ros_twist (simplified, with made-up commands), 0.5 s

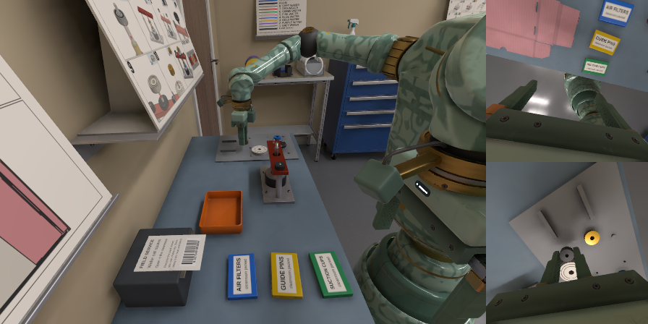R 540 -340 49, 0 0 -100, -29 -96 0, 25. L 346 272 188, 0 0 -100, 0 -100 0, 110. Base. Camera 531 438 434, 2 -85 -53, -100 1 -4

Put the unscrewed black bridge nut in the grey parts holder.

right_twist: {linear: {x: 0.002, y: -0.003, z: -0.045}, angular: {x: 0.00, y: 0.00, z: -0.02}}
right_gripper: {position: 0.015}
left_twist: {linear: {x: 0.000, y: 0.000, z: 0.000}, angular: {x: 0.00, y: 0.00, z: 0.00}}
left_gripper: {position: 0.110}
cmd_vel: {linear: {x: 0.000, y: 0.000}, angular: {z: 0.000}}
